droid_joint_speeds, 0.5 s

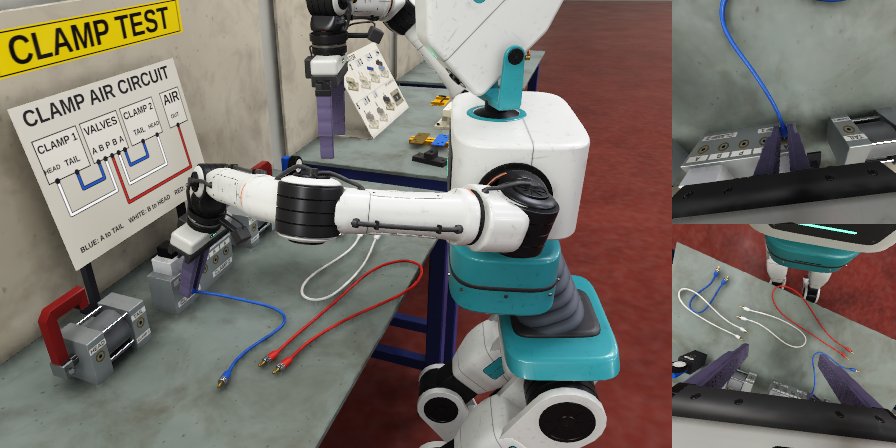R joints 138 17 -100 87 -44 98 -111, 370 -40 312, 0 0 -100, 0 100 0, 128. L joints 103 24 -111 75 92 -61 37, 644 125 59, 36 -9 -93, 25 97 0, 13. Torso joints 269. Base. Camera 176 1015 677, 16 -87 -46, -99 -16 -4

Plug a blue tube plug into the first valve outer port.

[0.00, 0.01, 0.00, 0.00, 0.00, 0.00, 0.00, 0.00, -0.02, -0.01, 0.01, -0.05, 0.02, 0.00, -0.04, 0.77, 0.000, -0.001, 0.000, 0.002]
